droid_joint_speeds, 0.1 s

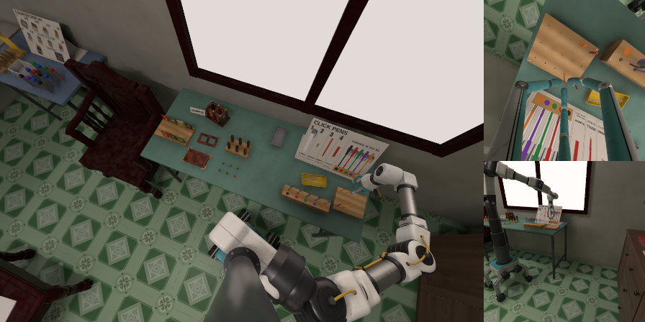R joints 66 38 -85 55 -100 71 91, 626 -285 886, 0 0 -100, -29 96 0, 14, tips 0 -13 199, 12 7 200, -12 7 200. Torso joints 540. Base. Head 39 69. Camera 20 26 2039, 28 23 -93, 63 -78 -1

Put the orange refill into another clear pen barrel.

[-0.04, -0.02, -0.01, -0.03, -0.01, -0.04, 0.00, 0.96, 0.000, 0.021, -0.010, -0.015, -0.009, -0.016, 0.021, -0.009, -0.016, 0.000, 0.000, 0.000, 0.00, 0.00, 0.00]
